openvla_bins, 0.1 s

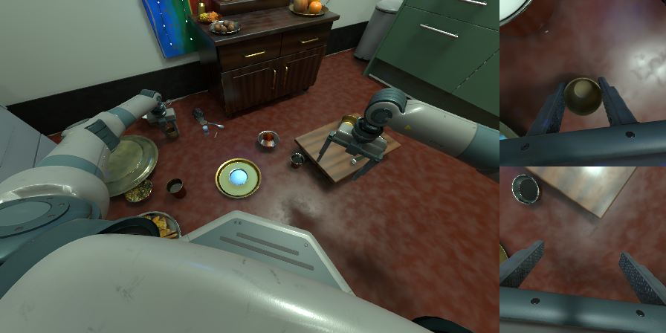R 322 2 615, -1 56 83, 80 50 -33, 125. L -455 -196 978, -6 41 91, 95 -26 17, 52. Camera 740, 0 -56 -83

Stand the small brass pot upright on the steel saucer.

128 128 128 128 128 128 250 128 128 128 128 128 128 83
